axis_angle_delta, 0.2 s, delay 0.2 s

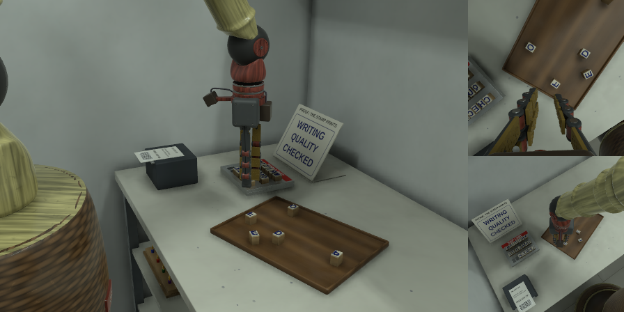R 477 255 111, 1 1 -100, -32 -95 -1, 28. Base. Camera 330 -682 531, 11 92 -37, 99 -13 0

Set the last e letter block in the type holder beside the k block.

position: -0.2 -8.1 -1.7; rotation: -0.04 0.01 1.00 20.6
base: 0.0 0.0 0.0
